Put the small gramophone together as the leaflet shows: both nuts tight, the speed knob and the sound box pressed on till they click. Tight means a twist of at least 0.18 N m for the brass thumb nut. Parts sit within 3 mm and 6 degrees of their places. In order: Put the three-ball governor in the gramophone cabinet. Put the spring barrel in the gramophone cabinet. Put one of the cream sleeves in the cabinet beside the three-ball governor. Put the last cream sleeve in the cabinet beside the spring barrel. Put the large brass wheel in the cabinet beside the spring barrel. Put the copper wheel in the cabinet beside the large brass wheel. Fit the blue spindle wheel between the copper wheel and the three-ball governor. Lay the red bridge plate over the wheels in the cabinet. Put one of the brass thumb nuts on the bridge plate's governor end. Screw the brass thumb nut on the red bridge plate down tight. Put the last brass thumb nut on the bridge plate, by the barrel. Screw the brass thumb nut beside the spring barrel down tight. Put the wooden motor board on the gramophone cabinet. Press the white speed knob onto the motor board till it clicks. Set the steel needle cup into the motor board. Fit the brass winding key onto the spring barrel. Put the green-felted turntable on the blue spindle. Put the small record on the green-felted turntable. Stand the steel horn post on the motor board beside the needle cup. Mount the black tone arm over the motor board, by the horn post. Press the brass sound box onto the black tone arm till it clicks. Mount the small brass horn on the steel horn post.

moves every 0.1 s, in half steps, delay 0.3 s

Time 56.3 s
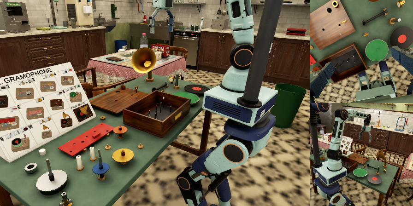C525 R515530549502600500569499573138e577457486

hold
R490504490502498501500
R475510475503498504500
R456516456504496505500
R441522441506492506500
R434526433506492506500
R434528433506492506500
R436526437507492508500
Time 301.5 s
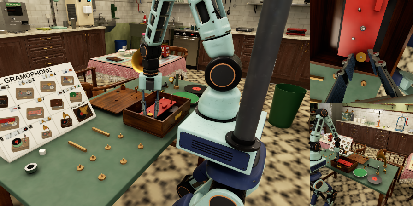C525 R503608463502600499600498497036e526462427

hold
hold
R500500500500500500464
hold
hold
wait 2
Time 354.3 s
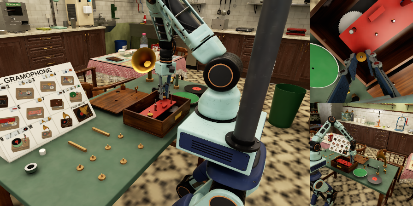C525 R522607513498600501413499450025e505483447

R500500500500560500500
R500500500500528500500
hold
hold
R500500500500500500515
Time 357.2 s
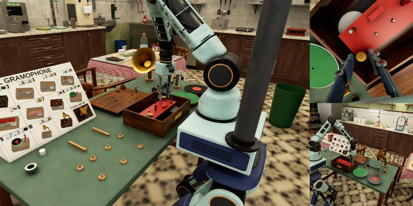C525 R521607513498600501420499440039e505483447

R500500500500440500500
R500498500500440500500
R501500498500440500500
R500500500500440500500
R500500500500440500500
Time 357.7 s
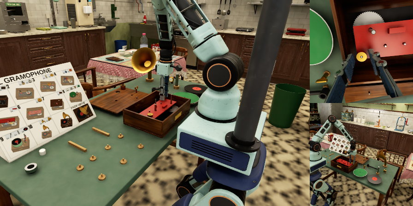C525 R521607514498600500466499406039e511479449

R500500500500440500500
R501500498500440500500
R500500500500440500500
R500500500500440500500
R499498502500440500500
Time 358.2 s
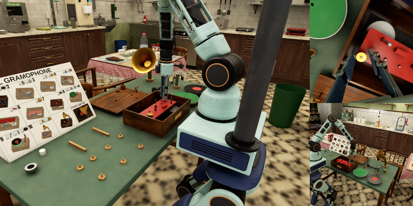C525 R521607514499600499524499403039e517476451

R500498500498440499500
R500500500498440499500
R500502500500442500500
R500500500499442502500
R500500500499440502500
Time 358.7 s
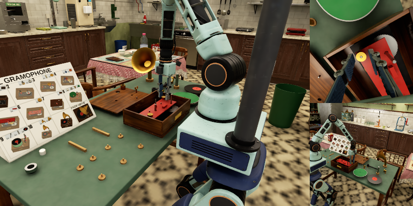C525 R521607514500600498574498432039e522474453

R500500500500440500500
R500500500500454500500
R500500500500478500500
hold
R498500499
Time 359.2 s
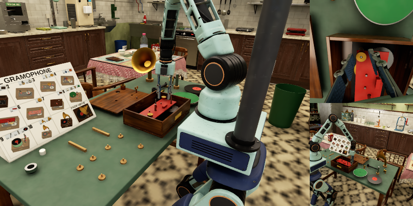C525 R521607514501600498598499482039e528473455

hold
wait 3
R500500500500500500461
hold
hold
hold
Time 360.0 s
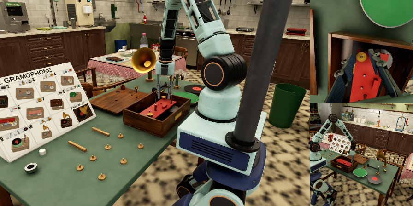C525 R520607514501600498599499487039e529473456

hold
hold
hold
hold
hold
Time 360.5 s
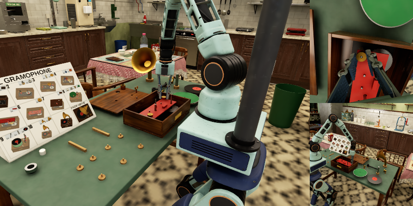C525 R521607514501600498599499487025e529473456

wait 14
R500500500500518500500
R500500500500550500500
R500500500500572500500
R500500500500576500500
R500500500500578500500
R500500500500578500500
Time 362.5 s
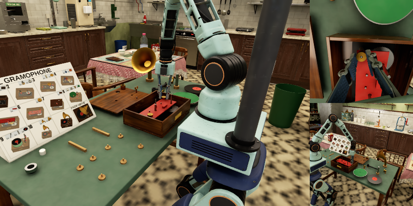C525 R521607514501600498595499470025e527473455

R500500500500578500500
R500500500500578500500
R500500500500576500500
R500500500500578500500
R500500500500578500500
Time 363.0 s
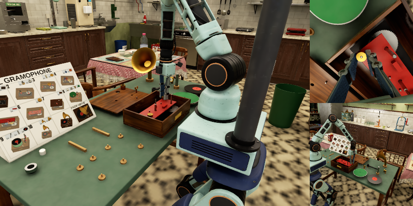C525 R521607514499600498549499413025e520475453

R500500500501578498500
R500500500501576498500
R500500500500578500500
R500500500500576500500
R500500500500576500500
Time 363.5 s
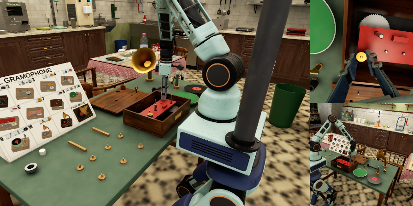C525 R521607514498600499477499403025e514478450

R500500500500578500500
R500500500500578500500
R500500500500578500500
R500500500500578500500
R500500500500578500500
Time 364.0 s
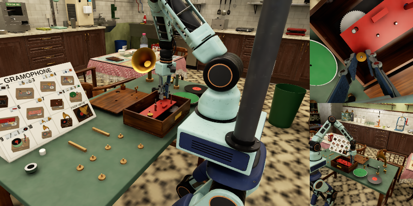C525 R522607513498600501417499444025e506482447

R500500500500560500500
R500500500500528500500
hold
hold
R500500500500500500514
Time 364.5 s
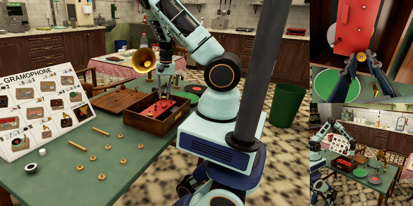C525 R521607513499600502401499510025e499487445

hold
hold
hold
hold
hold
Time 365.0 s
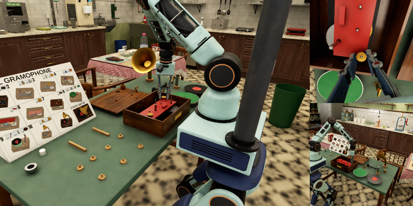C525 R521607513499600503401499513031e499488445

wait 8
R500500500500486500500
R500500500500462500500
R500500500500446500500
R500500500500440500500
R500500500500438500500
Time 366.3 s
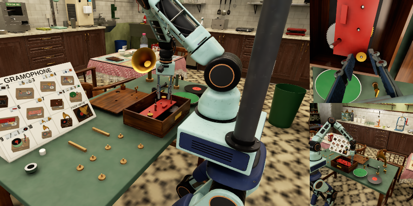C525 R521607513499600503400499505039e500487445

R500500500500440500500
R502498501500440500500
R500500500500440500500
R500500500500440500500
R500500500500440500500
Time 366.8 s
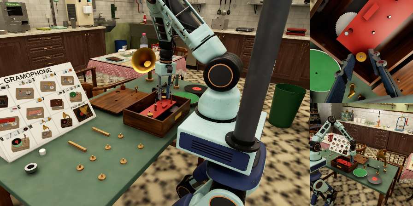C525 R521608513498600501414499450039e505483447

R500500500500440500500
R500500500500440500500
R498500499500440500500
R500498500500442500500
R502498501500440500500
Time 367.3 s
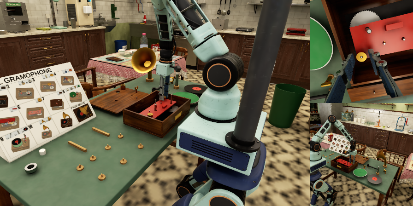C525 R521608513498600500456499410039e511479449

R500500500500440500500
R500500500500440500500
R500500500500440500500
R500500500500440500500
R500500500500442500500
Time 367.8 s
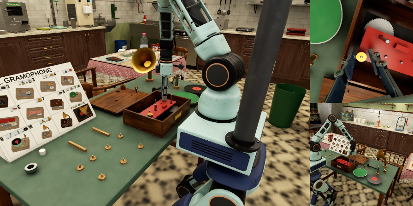C525 R521607514498600499513499401039e517476451

R500500500500440500500
R500500500498440499500
R500500500498442499500
R498500499500440500500
R501500498500440500500
